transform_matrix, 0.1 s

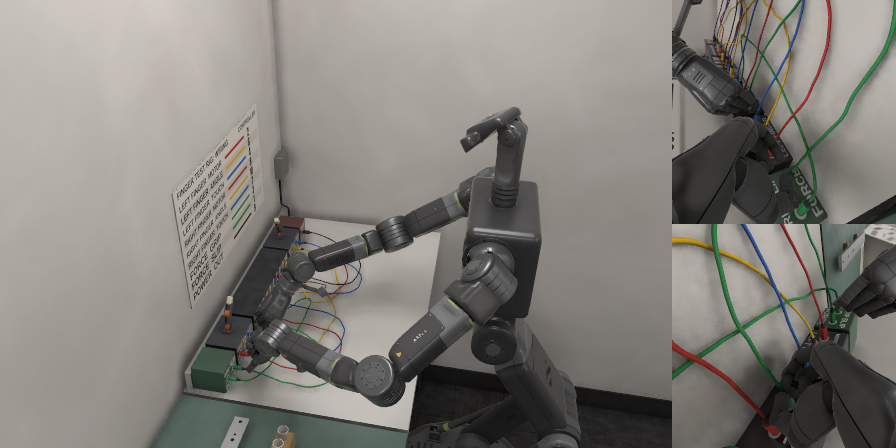R 639 21 33, 61 -19 -77, -1 97 -24, 0, tips 20 36 106, 21 54 108, 6 43 64, -10 41 57, -22 41 52. L 607 221 56, 61 16 -78, 0 98 20, 7, tips 17 -31 106, 18 -63 108, 6 -43 74, -10 -40 66, -21 -39 60. Base. Camera 71 1401 1296, 20 -83 -53, -97 -23 -1
right matrix: -0.789 -0.008 0.614 0.639 -0.156 0.970 -0.189 0.021 -0.594 -0.245 -0.766 0.033; gripper: 0.000; thumb: 0.020 0.036 0.106; index: 0.021 0.054 0.108; middle: 0.006 0.043 0.064; ring: -0.010 0.041 0.057; little: -0.022 0.041 0.052
left matrix: -0.791 -0.004 0.611 0.607 0.118 0.980 0.159 0.221 -0.600 0.198 -0.775 0.056; gripper: 0.007; thumb: 0.017 -0.031 0.106; index: 0.018 -0.063 0.108; middle: 0.006 -0.043 0.074; ring: -0.010 -0.040 0.066; little: -0.021 -0.039 0.060
base: 0.000 0.000 0.000

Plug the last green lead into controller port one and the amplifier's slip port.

right matrix: -0.786 -0.005 0.618 0.640 -0.156 0.969 -0.191 0.019 -0.598 -0.246 -0.762 0.034; thumb: 0.018 0.033 0.107; index: 0.019 0.059 0.108; middle: 0.006 0.042 0.071; ring: -0.010 0.040 0.061; little: -0.022 0.040 0.056
left matrix: -0.792 -0.004 0.610 0.609 0.118 0.980 0.160 0.221 -0.599 0.199 -0.776 0.055; thumb: 0.017 -0.031 0.107; index: 0.017 -0.063 0.107; middle: 0.006 -0.044 0.074
